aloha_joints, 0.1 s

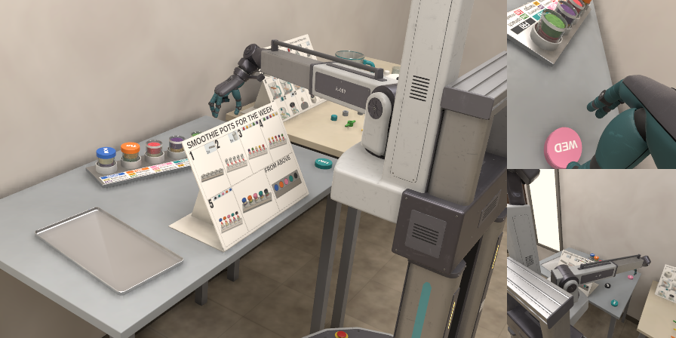R joints 24 84 289 37 -82 -91, 788 -207 77, 1 0 -100, 47 88 0, 69, tips 15 6 122, 23 89 123, 6 89 123, -9 31 78, -18 32 70. Torso joints 711. Base. Camera -546 1528 914, 51 -74 -44, -80 -59 6
[0.420, 1.461, 0.289, 0.654, -1.437, -1.583, 0.74, 0.015, 0.006, 0.122, 0.023, 0.089, 0.123, 0.006, 0.089, 0.123, -0.009, 0.031, 0.078, -0.018, 0.032, 0.070, 0.711, 0.000, 0.000, 0.000]

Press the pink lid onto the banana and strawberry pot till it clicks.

[0.422, 1.414, 0.295, 0.659, -1.400, -1.612, 0.74, 0.015, 0.005, 0.123, 0.023, 0.089, 0.123, 0.006, 0.089, 0.123, -0.009, 0.031, 0.078, -0.018, 0.033, 0.070, 0.711, 0.000, 0.000, 0.000]
